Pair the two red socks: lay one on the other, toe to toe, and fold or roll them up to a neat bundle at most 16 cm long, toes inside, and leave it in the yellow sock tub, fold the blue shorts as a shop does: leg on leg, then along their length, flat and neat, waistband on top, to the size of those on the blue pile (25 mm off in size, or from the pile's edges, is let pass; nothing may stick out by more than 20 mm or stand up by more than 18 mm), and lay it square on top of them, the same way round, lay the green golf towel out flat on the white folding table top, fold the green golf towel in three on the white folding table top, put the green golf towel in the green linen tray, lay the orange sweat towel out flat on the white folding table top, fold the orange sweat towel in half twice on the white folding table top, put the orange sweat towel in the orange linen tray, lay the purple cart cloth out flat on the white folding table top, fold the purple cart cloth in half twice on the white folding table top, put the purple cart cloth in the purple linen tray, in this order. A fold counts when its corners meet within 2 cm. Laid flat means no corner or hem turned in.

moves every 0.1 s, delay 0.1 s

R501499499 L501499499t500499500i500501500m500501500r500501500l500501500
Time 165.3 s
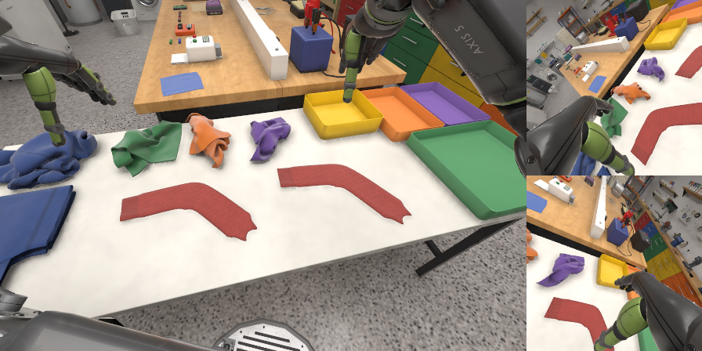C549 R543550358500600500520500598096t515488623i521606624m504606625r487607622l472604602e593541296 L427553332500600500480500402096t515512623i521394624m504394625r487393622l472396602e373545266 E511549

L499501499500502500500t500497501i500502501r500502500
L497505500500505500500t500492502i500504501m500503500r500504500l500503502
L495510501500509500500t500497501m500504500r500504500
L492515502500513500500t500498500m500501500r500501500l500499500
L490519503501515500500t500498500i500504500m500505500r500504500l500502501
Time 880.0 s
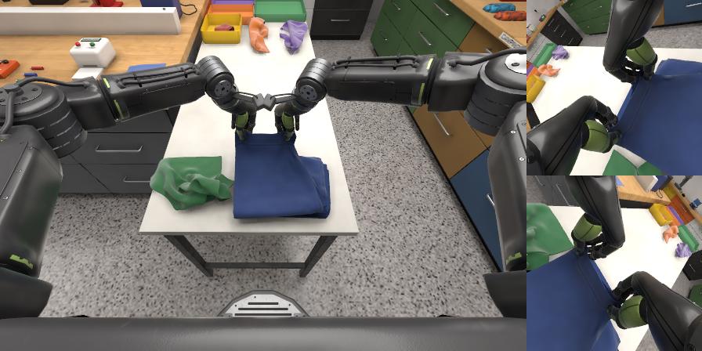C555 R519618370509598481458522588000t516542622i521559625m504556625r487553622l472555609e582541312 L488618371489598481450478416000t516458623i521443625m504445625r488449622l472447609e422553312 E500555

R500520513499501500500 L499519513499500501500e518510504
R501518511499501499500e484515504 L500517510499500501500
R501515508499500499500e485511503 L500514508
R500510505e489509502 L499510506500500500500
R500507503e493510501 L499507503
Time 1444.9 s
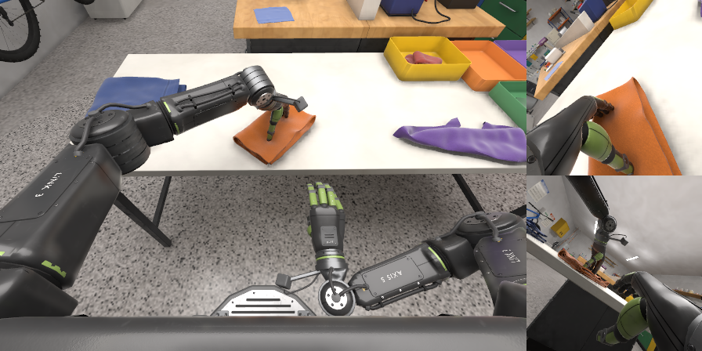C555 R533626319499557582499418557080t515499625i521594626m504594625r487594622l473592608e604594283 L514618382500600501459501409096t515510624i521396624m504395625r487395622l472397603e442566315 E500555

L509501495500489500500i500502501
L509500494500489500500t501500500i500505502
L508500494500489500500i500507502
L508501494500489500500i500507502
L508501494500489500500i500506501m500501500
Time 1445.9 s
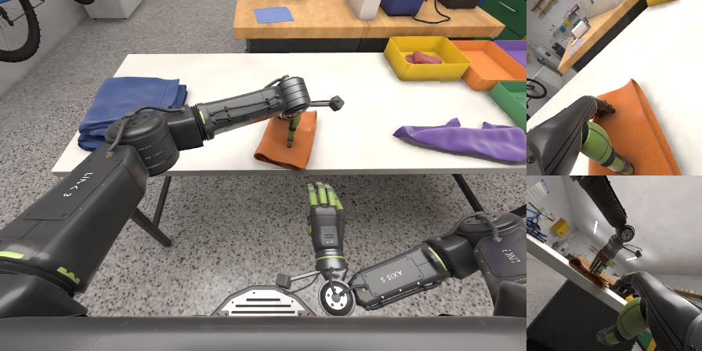C555 R533626319499557582499418557080t515499625i521594626m504594625r487594622l473592608e603594283 L523618377500600502497502400095t515510623i521404626m504396625r487395622l472397603e454566315 E500555

L508501490500489500500i500505501
L508501490499489500500i500504500
L507501491499491500500i500502500
L505501492500493500500
L503501494500495500500i500503501
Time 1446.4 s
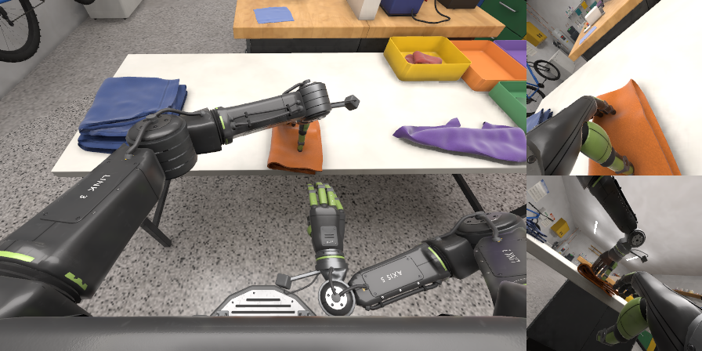C555 R533626319499557582499418557080t515499625i521594626m504594625r487594622l473592608e603594283 L527618373499600502517502401094t515510623i521407627m504396625r487395622l472397603e461567314 E500555

L502501496500497500500i500502501
Li500503501
L500501498t502499499i500502500
hold
Li500501500m499501501
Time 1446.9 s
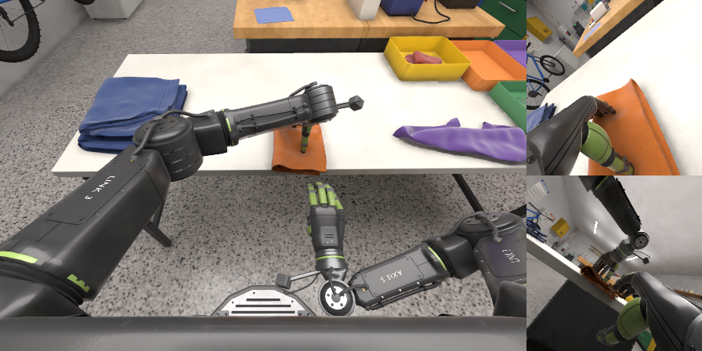C555 R533626319499557582499418557080t515499625i521594626m504594625r487594622l473592608e603594283 L528618372499600502522503402094t515510623i521406627m504395625r487395622l472397603e463567313 E500555

Lt502498500i500501500
Lt502496501
hold
Lm500501500
hold
Lt501498501
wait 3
Li500502501m500501500
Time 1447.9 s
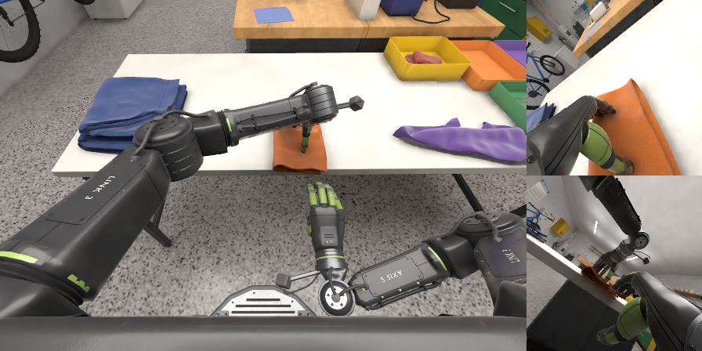C555 R533626319499557582499418557080t515499625i521594626m504594625r487594622l473592608e603594283 L528618372499600502522503402093t516508623i521405627m504395626r487395622l472397603e464567313 E500555

Lt500498500
hold
hold
Li501501500
Li501500499
Li501499499m501502499
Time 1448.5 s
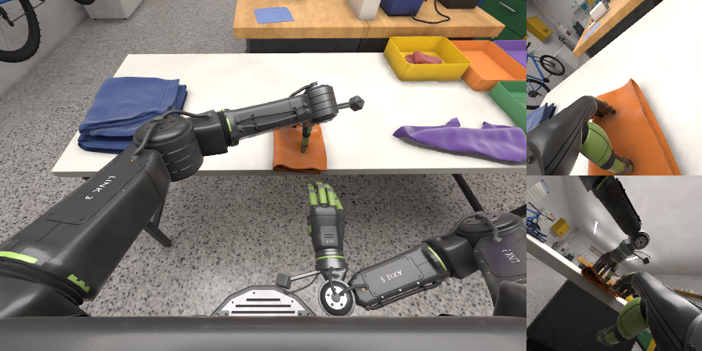C555 R533626319499557582499418557080t515499625i521594626m504594625r487594622l473592608e603594283 L528618372499600502522503402092t516507623i521406627m504395625r487395622l472397603e464567313 E500555

Li501498499
Lt500499500i500500501
hold
Li500501500m500501501
hold
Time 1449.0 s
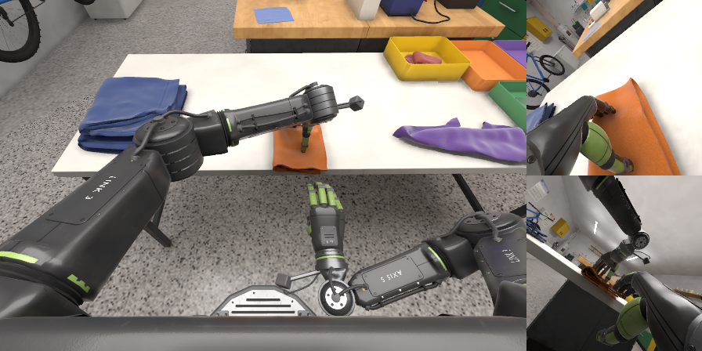C555 R533626319499557582499418557080t515499625i521594626m504594625r487594622l473592608e603594283 L528618372499600502522502402091t516507623i521405627m504396624r487395622l472397603e464567313 E500555

Li500498499
Lm500501501
hold
L499500498500499500500
L499500496
L499501493499498500500i500501500m500501500
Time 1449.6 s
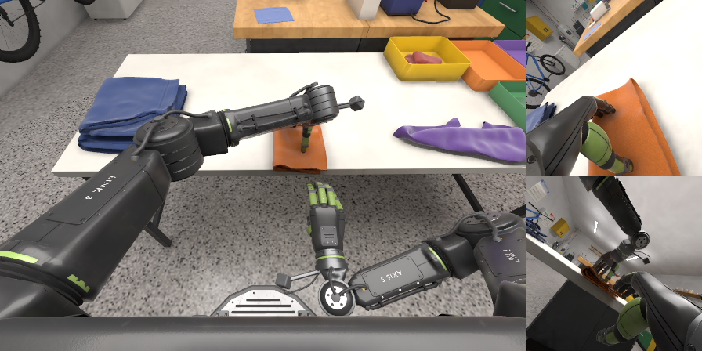C555 R533626319499557582499418557080t515499625i521594626m504594625r487594622l473592608e603594283 L528618371499600502522503403092t515506623i521403626m504396626r487395622l472397603e464567313 E500555

L499501490
L499500489500498500500
L499500491500497500500i499503501
L499501493
L500501494i499503501m499501500
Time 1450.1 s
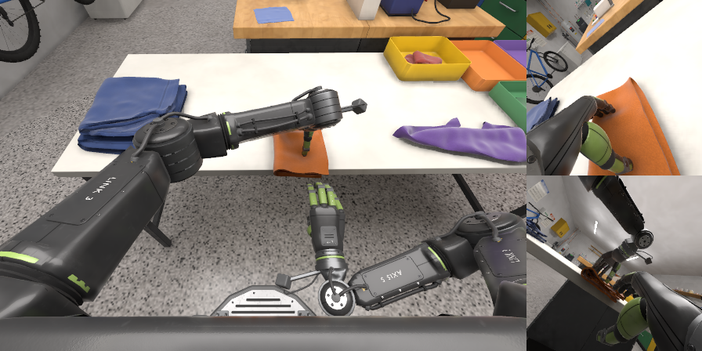C555 R533626319499557582499418557080t515499625i521594626m504594625r487594622l473592608e603594283 L528617367499600502526502404091t516506623i521403626m504396625r487395622l472397603e463568313 E500555

L499501496
Li500503500
hold
Li500502500
hold
Li500503501
Lm501500500
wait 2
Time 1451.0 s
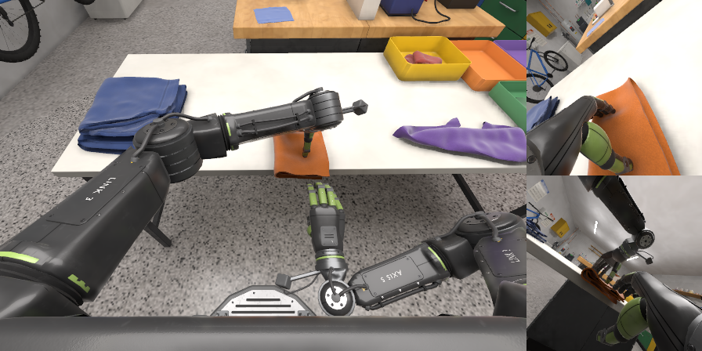C555 R533626319499557582499418557080t515499625i521594626m504594625r487594622l473592608e603594283 L528618367499600502526502404091t516506623i521404627m504396625r487395622l472397603e463568313 E500555

hold
hold
hold
hold
Lm500500501
Li500502500
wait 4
Lm500500499
Li500503501
hold
Lt501501500i500504501
hold
Li500503500
Lt501500500
Li500502500
hold
Li500503501
Lt501501500
hold
hold
Lt501500500
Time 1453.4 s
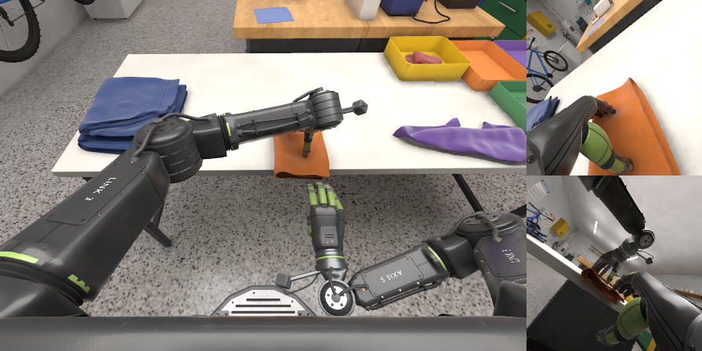C555 R533626319499557582499418557080t515499625i521594626m504594625r487594622l473592608e603594283 L528618367499600502526502404091t516506623i521405627m504396625r487395622l472397603e463568313 E500555

Li500502500m500500501
Li500501500
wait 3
Li499501500
hold
Lt502500500m500500499
hold
Lt502501500
Li500502501
hold
Lt501500500
Lm500501501
Li500501500
Li500499499
Li500498499
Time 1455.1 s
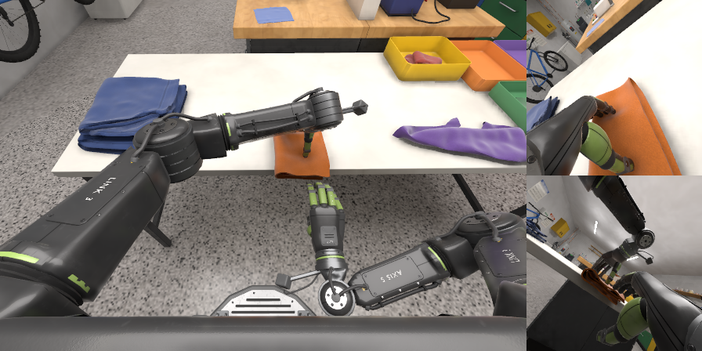C555 R533626319499557582499418557080t515499625i521594626m504594625r487594622l473592608e603594283 L528618367499600502526502404091t517506623i521405627m504395625r487395622l472397603e463568313 E500555

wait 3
Lm500501500
L499501498500499500500
L499500496i500501500
L499501494
L499501494500499500500
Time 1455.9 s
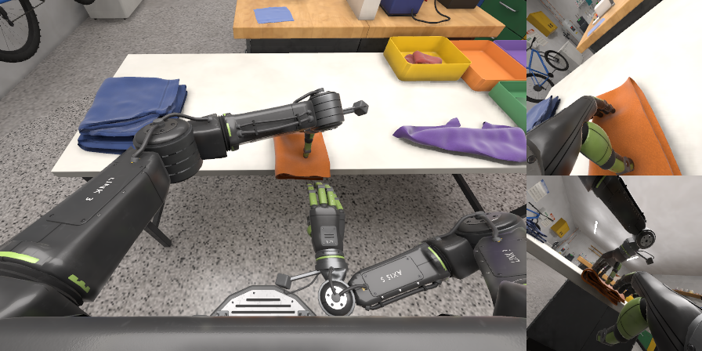C555 R533626319499557582499418557080t515499625i521594626m504594625r487594622l473592608e603594283 L528617366499600502527502404092t517506623i521403626m504395625r487395622l472397603e463568313 E500555

L499500494t501500500i500503501
L499501493499499500500m500502500
L499501494i500504501
hold
hold
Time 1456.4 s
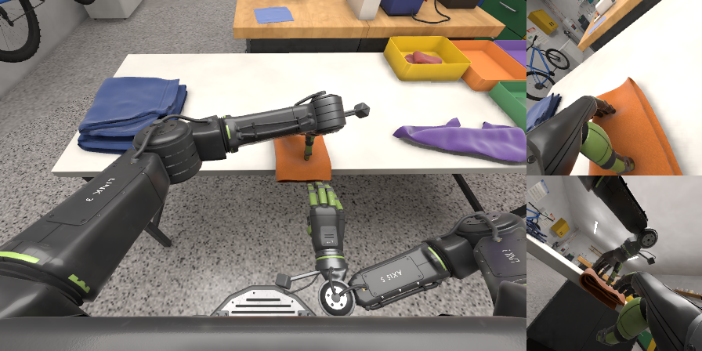C555 R533626319499557582499418557080t515499625i521594626m504594625r487594622l473592608e603594283 L528617364499600502528502404090t518506623i521404627m504396625r487395622l472397603e463569313 E500555

Lt499500500
hold
L499497499
L499490499m500501500e498490503
L498483498500500499500i500502500e497482505
L497474499t498502501i500497500m500499500e495481505
L495469500501501500500i500492499m500501500r500501500l500501500e494478505
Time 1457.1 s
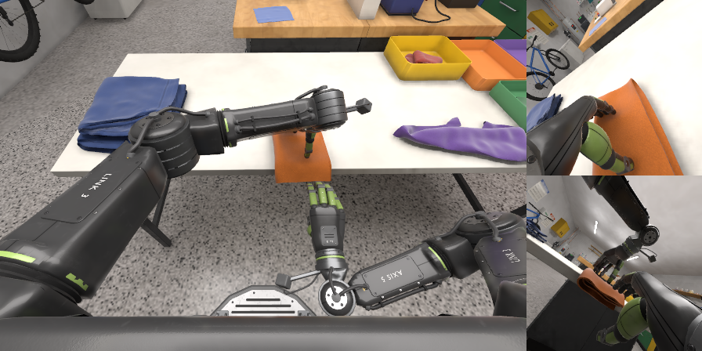C555 R533626319499557582499418557080t515499625i521594626m504594625r487594622l473592608e603594283 L528614363499600502528502404089t517506623i521407627m504397625r487395622l472397603e462565314 E500555

R499499499 L491471499501503500500t498503500i500492498e489480505
L486473500501505500500t499496500i500500499m500505500r500504500l500502501e482480505
L479477501502509500500t499496500i500500499m500505500r500504500e471485505
L472480502503513500500t500493500i500505499m500510500r500511500l501506503e459489503
L465481503504516500500t500494500m500505500
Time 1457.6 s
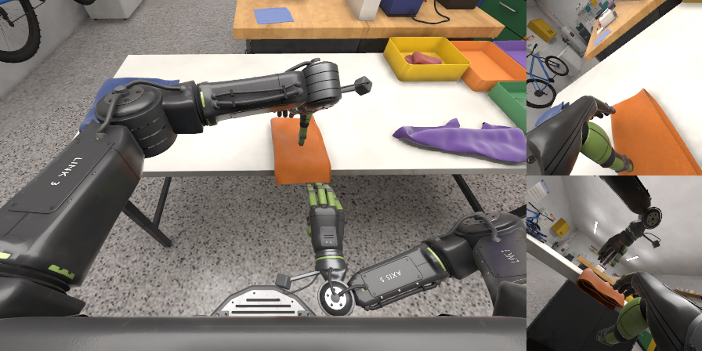C555 R533627319499557582499418557080t515499625i521594626m504594625r487594622l473592608e603594283 L522600364499600504520504402087t515505624i521405627m504400625r487399622l472399604e452555317 E500555

L462482503505517500500t500489500i500503498m500511500r500511500l500505503
L461485501504518500500t500493500i500506499m500505500r500504500l500509503
L461485501504518500500t500494500i500509499m500505500r500504500l500510503
L462486501504517499500t500495500i500504500m500505500r500505500
L464487501503516499500t500495500i500505500l500506501e453495482
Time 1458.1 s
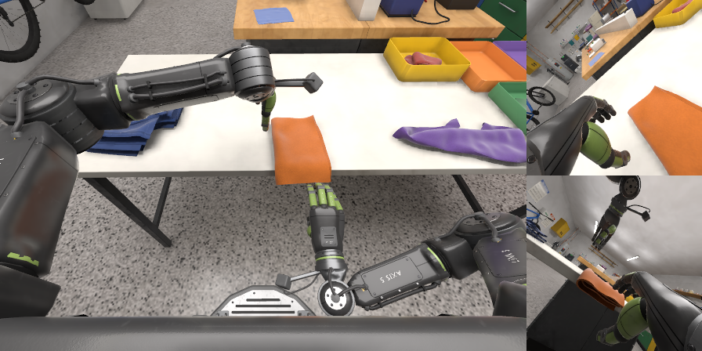C555 R533627319499557582499418557080t515499625i521594626m504594625r487594622l473592608e603594283 L502592366502599513488513402067t515494624i521413625m504411625r487410622l472411609e424553313 E500555

L465488500503515499500t500495500i500504500m500505500r500505500l500503500
L465489500502515499500t500495500m500505500r500505500l500503500
L464489501502515499500t500498500i501500500m500501500
L465490501502514499500t500494500i500502500m500502500r500503500l500502500
L468492500502513499500t500499500i500501500l500501500
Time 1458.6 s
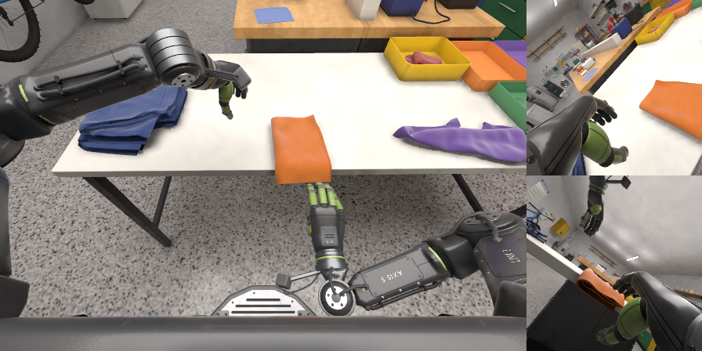C555 R533626319499557582499418557080t515499625i521594626m504594625r487594622l473592608e604594283 L481584367508598517458519411055t515488624i521418625m504418625r487419622l472417609e398550300 E500555

L474494500501510499500t500493500i500505500m500503500
L481495500501507499500t500499500i500501500m500501500
L488496499501505500500t500501500i500501500m500501500
hold
L499499499
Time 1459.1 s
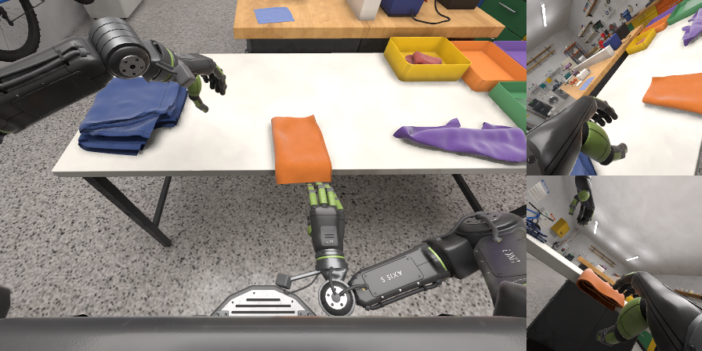C555 R533626319499557582499418557080t515499625i521594626m504594625r487594622l473592608e604594283 L471582367512598517445521419048t515484624i521421625m504420625r487420622l472418609e391551293 E500555

hold
hold
R504499501500501498500
R508499504499501495500t500505500i500498500m500498500r500499500l499503499e509497494
R512498507499500493500t500501500i500499500m500499500e514495490
R515498509499500491500t500505500i500497500m500498500r500498500l500501500e516493488 Le500496500
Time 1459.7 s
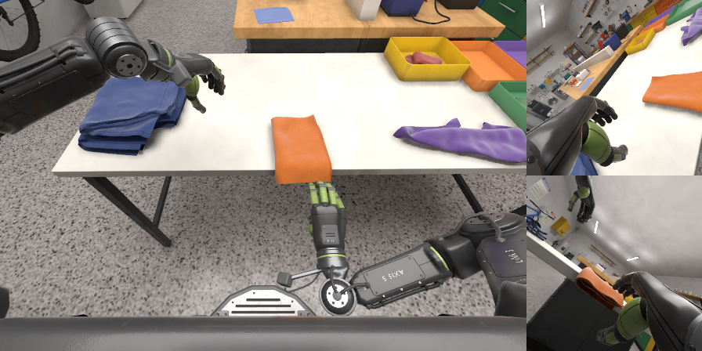C555 R535626320502558582497418558079t515500625i521593626m504594625r487594622l473593608e605593282 L470582367512598517445521419050t515486624i521421625m504420625r487420622l472418609e391551293 E500555

R515498511499500490500t501500500i500499500e516492488
R515498512500500490500t500505500i500497500m500498500r500498500l500498501e514492489
R514498514501500491500t500500499i500499500m500499500e511491494 L500499499
R512498514501500492500t500505500i500497500m500498500r500497500l500498501e508490500
R510497515501500493500t500501500i500499500m500499500
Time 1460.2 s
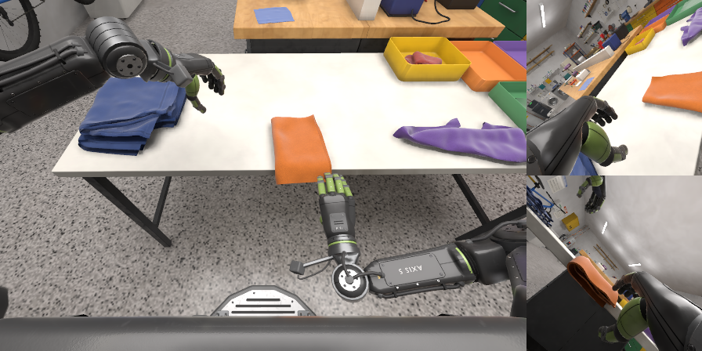C555 R544626327513557581481421558071t515505624i521590626m504592625r487592622l472593608e614588277 L470582367512598517445521419050t515486624i521421625m504420625r487420622l472418609e391550293 E500555

R508497515501500494500t500506500i500496500m500497500r500497500l500497501
R506497515501500496500t500501500i500499500m500499500r500498500
R503497515t500505500i500497500m500498500r500496500l500496501
R501495516500499499500t499500500i500499500r500494500l500495500
R500495517t500505500i500497500m500498500
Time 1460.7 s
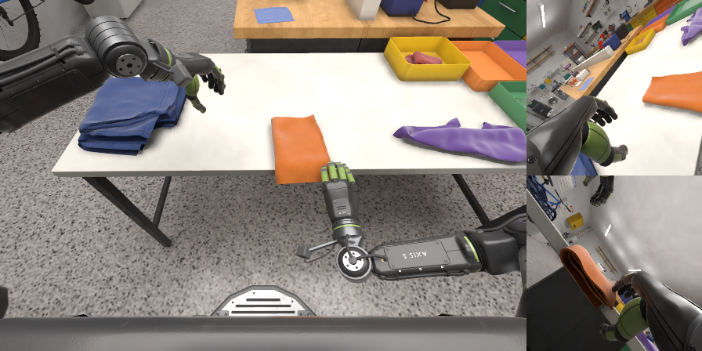C555 R547625335517555582475422557065t515509625i521587626m504589625r487588622l472589609e615585278 L470582367512598517445521419050t515486624i521421625m504420625r487420622l472418609e391550293 E500555

R499495515500500500500t500501500i500497500m500495500r500498500l500499500
R498495513i500496500m500495500r500499500l500500499
R499496509m500495500l501500500e497497507
R499497506t500504500m500500499r500496500l500496500
Rt500499500m500499500r500498500l500499500
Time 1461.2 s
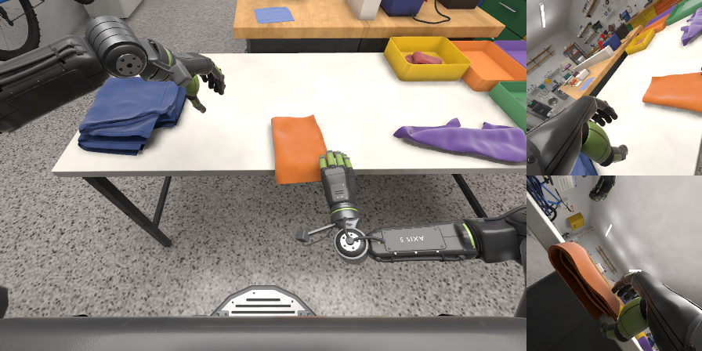C555 R547623343517555582474422557057t515511625i521583626m504584626r487583622l473585609e614583281 L470582367512598517445521419050t515486624i521421625m504420625r487420622l472418609e391549293 E500555

Rt500499500m500499500r500501500l500501500
Rt500498500r500502500l500502500
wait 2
Rt500502500i500499500m500499500r500494500l500494500
R500498499t500507500i500496500m500498500
R500496499t501512499i500494500m500497500
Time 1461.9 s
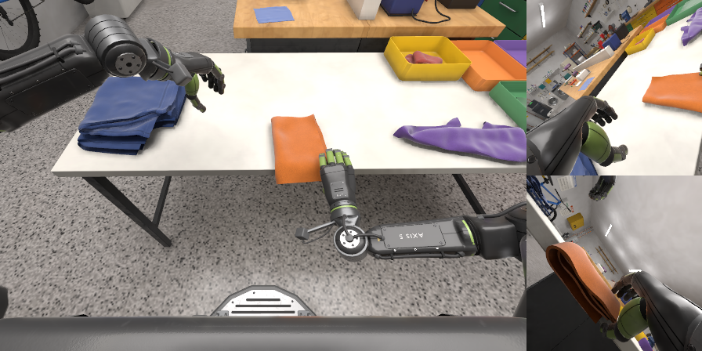C555 R547622344517555582474422557056t515511625i521582626m504582625r487582622l472584609e614582281 L470582367512598517445521419050t515486624i521421625m504420625r487420622l472418609e391549293 E500555

R500495499t501512498i500493499m500496499r500497500l500497500
R500496498501500500500t500510498i500493499m500495499r500496500l500496500
R500496498t500508499i500494499m500494499r500495500l500495500
R500497498i500495500m500495500r500495500l500495500
R500496498t500505500i500496500m500496500r500496500l500496500
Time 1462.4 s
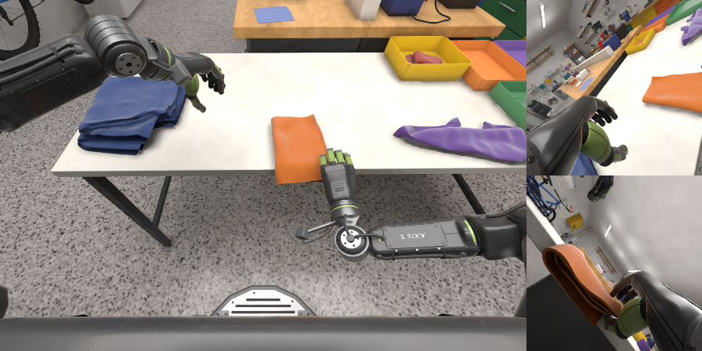C555 R547621343517554582474422557034t516526623i521573625m504576624r487574622l472576609e615582281 L470582367512598517445521419050t515486624i521421625m504420625r487420622l472418609e391549293 E500555

Rt500504499i500496500m500496500r500496500l500496500
R501497497t500504499i500496499m500496500r500496500l500496500
R501497497t500504499i500496499m500496500r500496500l500496500
R501497497i500497500m500497500r500497500l500497500
R501498497t500503500i500497500m500497500r500497500l500497500
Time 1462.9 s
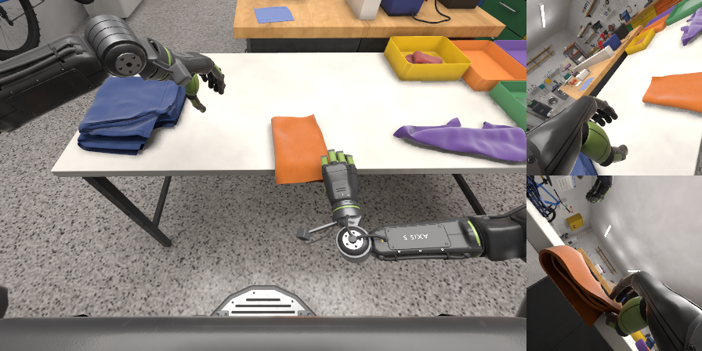C555 R547619343517554582474422557021t516532622i521567624m504570624r487567622l472569609e615581280 L470582367512598517445521419050t515486624i521421625m504420625r487420622l472418609e391549293 E500555

R501499497
Rt500503500i500497500m500498500r500497500l500498500
Rt500503500i500497500m500497500r500497500l500497500
Ri500497500
Rt500503500i500497500m500497500r500498500l500497500
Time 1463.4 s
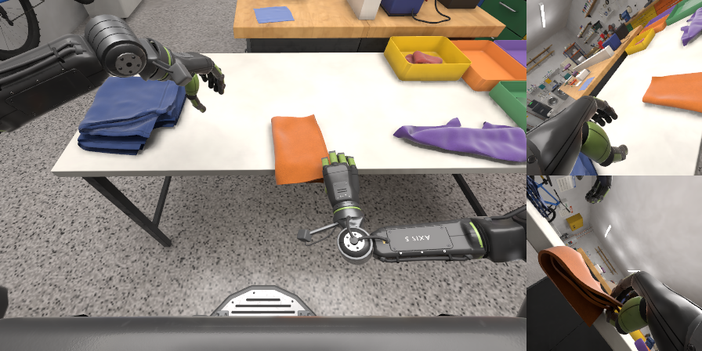C555 R547619342517554582474422557014t516536622i521563624m504566624r487563622l472566609e616581280 L470582367512598517445521419050t515486624i521421625m504420625r487420622l472418609e391549293 E500555

R500499498t500503499i500496499m500497500r500497500l500497500
Rt500503499
Rt500503499i500496499m500498500r500497500l500498500
hold
Rm500499500
Rt500503500i500496499m500499500l501499500
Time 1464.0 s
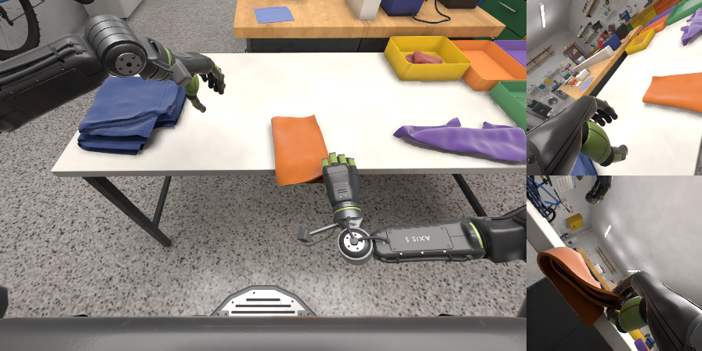C555 R547619342517554582474422557008t516539622i521561625m504561624r487558622l472561609e616581280 L470582367512598517445521419050t515486624i521421625m504420625r487420622l472418609e391549293 E500555

hold
Rt500504499i500495499m500499500r500499500l500499500
Rm500498500l500498500
Rt500504499i499494499r500498500
hold
Rt500504499m500499500l500499500
Rt500505499i500494499m500499500r500499500l500499500
Ri500494498r500499500
R500498500t501506498l500499500
R500496500i500493498m500498500r500498500l500498500
R500493500
R500489500
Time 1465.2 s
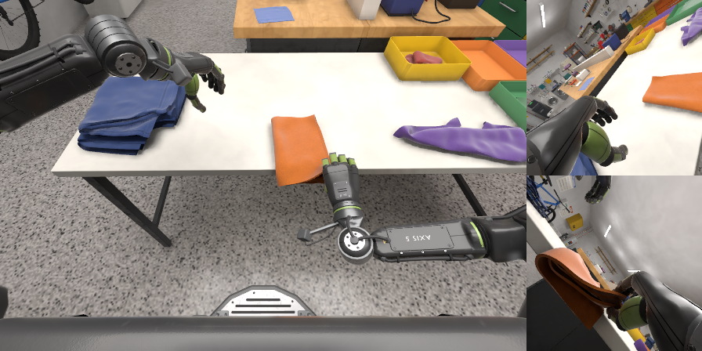C555 R547618342517554582474422557004t516540622i521560625m504558625r487555622l472557609e616581280 L470582367512598517445521419050t515486624i521421625m504420625r487420622l472418609e391549293 E500555

R500487501
R499487501
R498487500
R497489500
R497492500t501506498e499495505
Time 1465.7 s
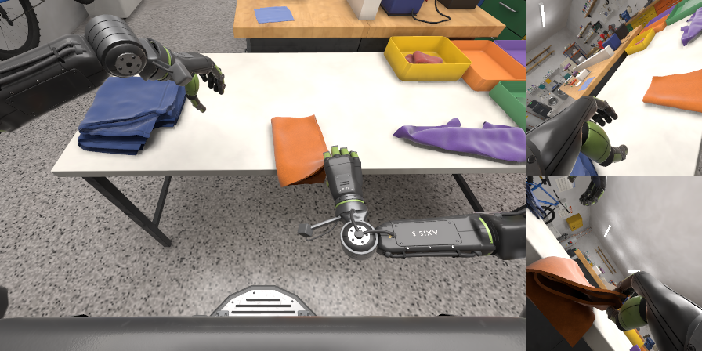C555 R547612343517554582474422557004t516540622i521559625m504557625r487554622l472556609e617579280 L470582367512598517445521419050t515486624i521421625m504420625r487420622l472418609e391549293 E500555

R496494500
R495497500
R493498500
R492499499
R494500498
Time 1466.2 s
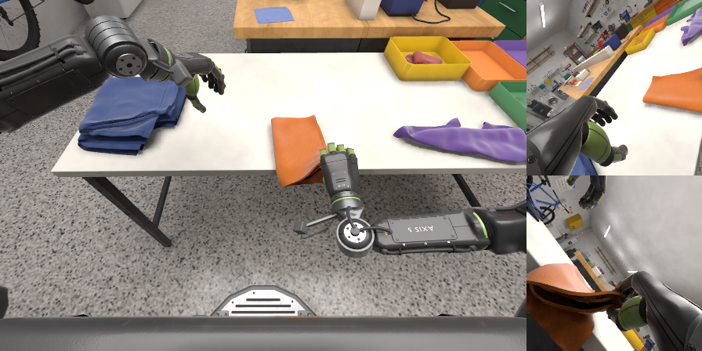C555 R544610343517554582474422557004t515540622i521559625m504557625r487554622l472556609e615579282 L470582367512598517445521419050t515486624i521421625m504420625r487420622l472418609e391549293 E500555

R498502498
R501505499
R502507498
R502509497
R502510497
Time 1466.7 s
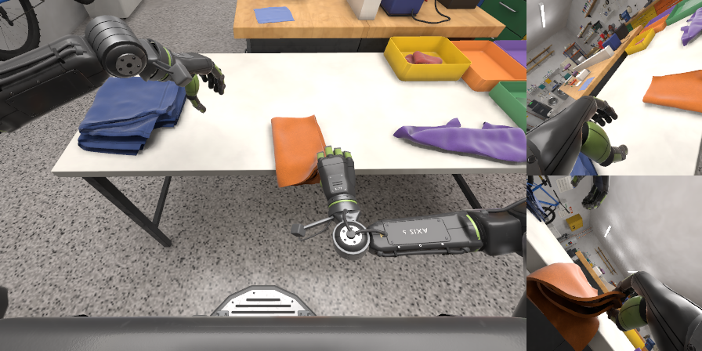C555 R544614342517554582474422557004t515540622i521559625m504557625r487554622l472556609e614581282 L470582367512598517445521419050t515486624i521421625m504420625r487420622l472418609e391549293 E500555

R502511498
R503510498
R503507498
R502505498
hold
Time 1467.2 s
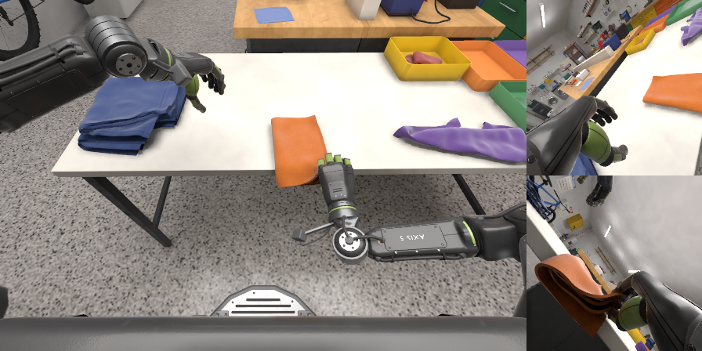C555 R545619342517554582474422557004t516539623i521559625m504557625r487554622l472556609e614583281 L470582367512598517445521419050t515486624i521421625m504420625r487420622l472418609e391549293 E500555

hold
hold
R501500499
R501501498
R501502497t500503500i499496499m500500499r500502500l500502500
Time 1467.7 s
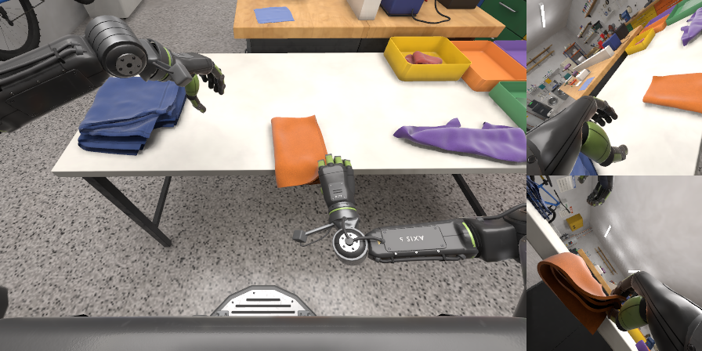C555 R545619342517554582474422557004t516539623i521559625m504557625r487554622l472556609e614583281 L470582367512598517445521419050t515486624i521421625m504420625r487420622l472418609e391549293 E500555

R502502497t500495501i500502500m500505500r500508500l500507500
R502502497t499487502i500509500m500512501r500513500l500513500
R501502497t499491501i500504500m500507501r500509500l500509500
R501502497499500500500t500484500i500513499m500512500r500510500l499513500
R501502497t500494500i500506500m500503500r500505500l500505500
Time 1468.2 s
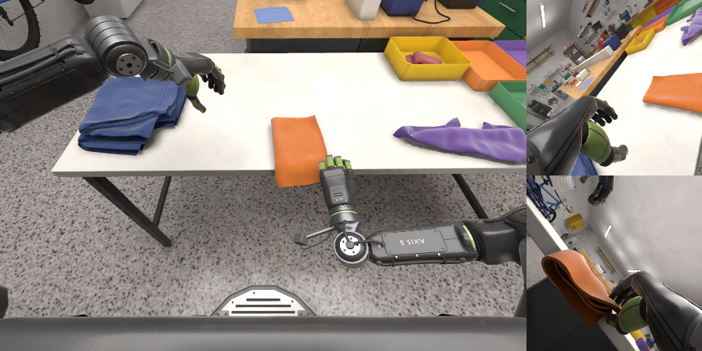C555 R546621340517554582474422557022t515529625i521566626m504566625r487565622l472567609e614583280 L470582367512598517445521419050t515486624i521421625m504420625r487420622l472418609e391549293 E500555

Rt500491500i500513499m500509500r500510500l500510500
R501500498i500507500l501506500
Ri500503500
R500500499i500498501
Re499498503
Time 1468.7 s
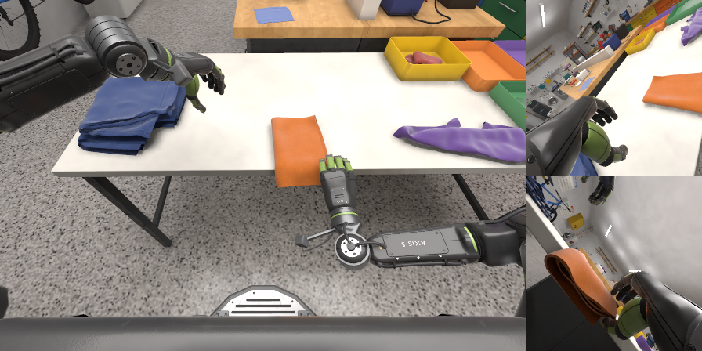C555 R546622340517555582474422557043t515519624i521578625m504575625r487576622l473578609e615584279 L470582367512598517445521419050t515486624i521421625m504420625r487420622l472418609e391549293 E500555

hold
hold
R497500499501500502500t500494500i500505500m500505500r500505500l500505500
R493501498501500504500
R490503498501501507500t500485500i500515500m500515500r500515500l500511499
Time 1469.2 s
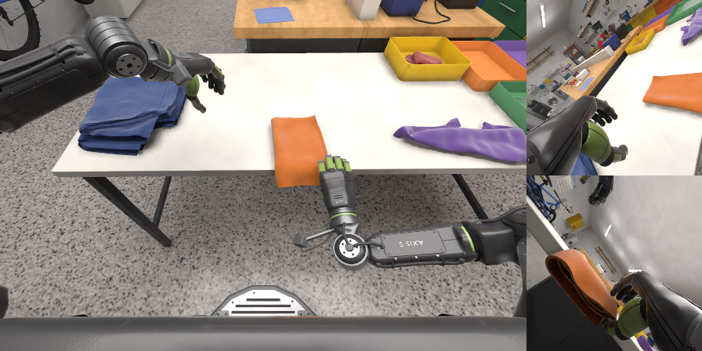C555 R545622339516555582476421557047t515516625i521578626m504578625r487578622l472580609e614584280 L470582367512598517445521419050t515486624i521421625m504420625r487420622l472418609e391549293 E500555

R487504498501501509500t500496500i500504500m500504500r500504500l500504500
R485503498501500509500t501487500i500513499m500513500r500513500l500509499
R483502499501499509500t501494500i500505499m500505500r500506500l500504499
R483500500502498509500t500485500i500512500m500515500r500513499l500511496e488508506
R483500501502498509500t500494500i500505500m500505500r500505499l500506498e488507507
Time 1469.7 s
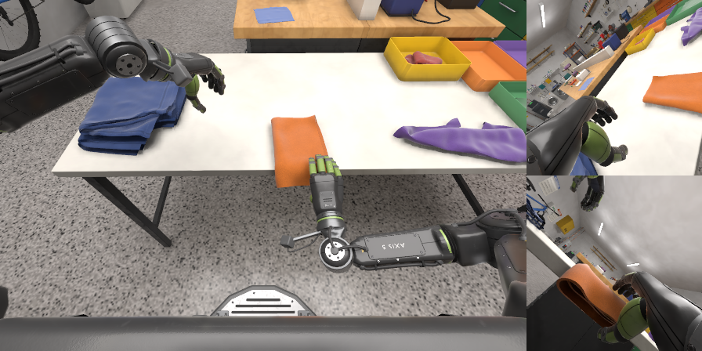C555 R537624339507555583489418556076t515502625i521592625m504592625r487593622l472591608e609590282 L470582367512598517445521419050t515486624i521421625m504420625r487420622l472418609e391550293 E500555

R484500503502498508500t500491499i500509500m500510500r500509500l500510496
R487500503502498506500r500506500
R490499502501498504500
R494499501500498503500
R497499500500499502500
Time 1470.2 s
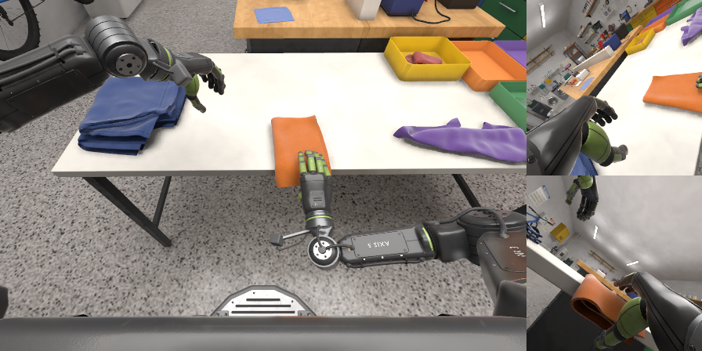C555 R529624341497553585497415553096t515491624i521602625m504603626r487603622l473601604e603593284 L470582367512598517445521419050t515486624i521421625m504420625r487420622l472418609e391549293 E500555

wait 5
R501499499
hold
R501499499
hold
hold
R500499501
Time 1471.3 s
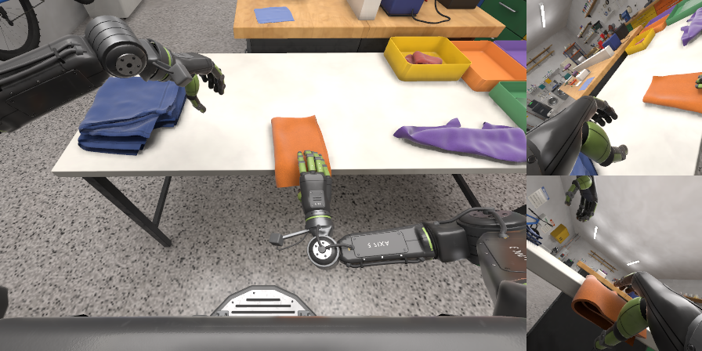C555 R529624341496553585497415553096t515491624i521602625m504603626r487603621l473601604e603593284 L470582367512598517445521419050t515486624i521421625m504420625r487420622l472418609e391549293 E500555

R500499504
R499499507
R499499508
R499500509
R499500510
